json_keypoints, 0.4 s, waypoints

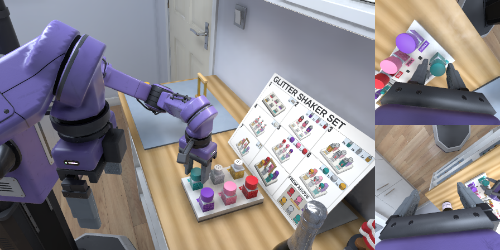R 335 -261 323, 0 0 -100, 0 100 0, 94. L 470 28 77, 0 1 -100, -85 53 0, 47. Base. Camera 490 -527 654, -7 81 -59, 100 9 1
{"right": {"points": [334.5, -260.9, 442.9, 334.6, -317.7, 322.8, 334.5, -203.7, 323.0]}, "left": {"points": [470.0, 27.6, 196.8, 441.4, 46.0, 76.9, 498.3, 10.5, 76.7]}, "base": [0.0, 0.0, 0.000]}

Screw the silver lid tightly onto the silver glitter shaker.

{"right": {"points": [334.4, -260.6, 443.0, 334.4, -317.5, 323.0, 334.4, -203.5, 323.0]}, "left": {"points": [467.8, 43.2, 233.9, 434.9, 59.0, 114.0, 500.5, 28.6, 113.8]}, "base": [0.0, -0.1, 0.001]}
